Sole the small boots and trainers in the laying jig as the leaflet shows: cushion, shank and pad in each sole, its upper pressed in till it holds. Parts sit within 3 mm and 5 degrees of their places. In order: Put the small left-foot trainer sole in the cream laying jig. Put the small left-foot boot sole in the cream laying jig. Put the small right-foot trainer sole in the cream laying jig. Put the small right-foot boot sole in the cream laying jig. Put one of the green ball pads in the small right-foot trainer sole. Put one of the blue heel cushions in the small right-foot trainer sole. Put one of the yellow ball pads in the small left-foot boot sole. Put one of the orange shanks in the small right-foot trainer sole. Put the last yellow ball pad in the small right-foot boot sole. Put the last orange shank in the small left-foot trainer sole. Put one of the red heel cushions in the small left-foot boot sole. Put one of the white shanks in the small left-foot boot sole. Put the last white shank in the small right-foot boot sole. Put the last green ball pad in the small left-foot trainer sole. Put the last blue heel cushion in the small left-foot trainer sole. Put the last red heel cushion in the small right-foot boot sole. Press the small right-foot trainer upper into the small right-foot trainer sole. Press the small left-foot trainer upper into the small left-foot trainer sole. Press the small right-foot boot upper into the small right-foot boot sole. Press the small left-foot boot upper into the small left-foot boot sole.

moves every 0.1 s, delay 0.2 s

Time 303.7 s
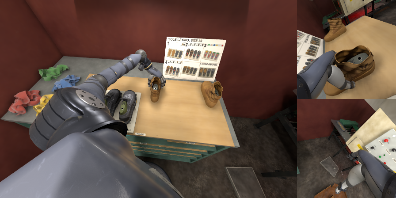C554 R641572220500600500594500534096t515488623i521606624m504606625r487607622l472604602e604551136 L513645381498598479401500512078t515499624i521406625m504406625r488405622l473407607e440597338 E545553

Lt500501500m500505500r500505500l500507500
Lt500493501i500503501m500501500l500497500
Lt501478500i500510501m500505500l500492500
Lt502465496i500517500m500508499
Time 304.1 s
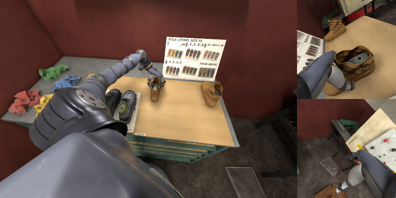C554 R641572220500600500594500534096t515488623i521606624m504606625r487607622l472604602e604551136 L513645381498598479401500512076t515499624i521405625m504410625r488411622l473419609e440597338 E545553

Lt502467494i500517500m500510499r500505500
Lt502466493i500517499m500514498r500506500l500502500
Lt502466493i500519499m500516498l500505500
Lr500506500
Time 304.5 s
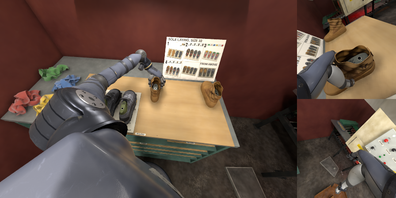C554 R641572220500600500594500534096t515488623i521606624m504606625r487607622l472604602e605551136 L513645382497598479401500512064t515489625i521411626m504410625r488411622l473410609e440597338 E545553

Lt502466492r500506500
Lt502465492i499518499
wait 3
L500499500
L500493500
L500487500
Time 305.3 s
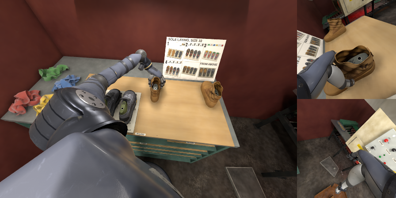C554 R641572221500600500594500534096t515488623i521606624m504606625r487607622l472604602e604551136 L513645382497598479401500513063t515490625i521412626m504411625r488412622l473415609e440597338 E545553

L500481500
L500479500
L501485499
hold
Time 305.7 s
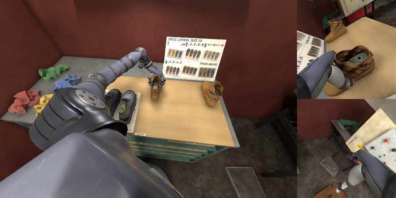C554 R641572220500600500594500534096t515488623i521606624m504606625r487607622l472604602e604551136 L513641381497598479401500512063t516489625i520412626m504411626r487413622l473415609e439595338 E545553

hold
hold
L499488500
L499476500t500465492m501514498r501506500
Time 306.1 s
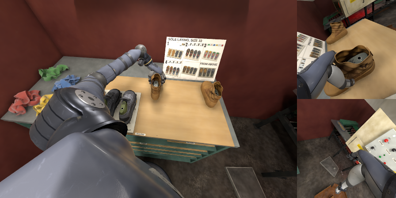C554 R641572220500600500594500534096t515488623i521606624m504606625r487607622l472604602e604551136 L513637381497598479401500512063t516489625i520412626m504411626r487413622l473415609e439595339 E545553

L498464499e493485506
L496456497
L490452496
L483452495
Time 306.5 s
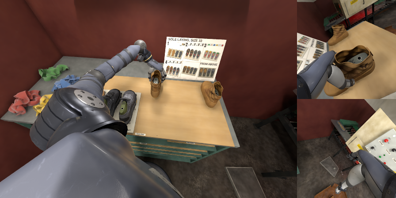C554 R641572220500600500594500534096t515488623i521606624m504606625r487607622l472604602e604551136 L513629381498598479401500512063t516489625i520412626m504411626r488413622l473415609e437591340 E545553

L475456491
L468461488
L462470485
L458478484e454461482
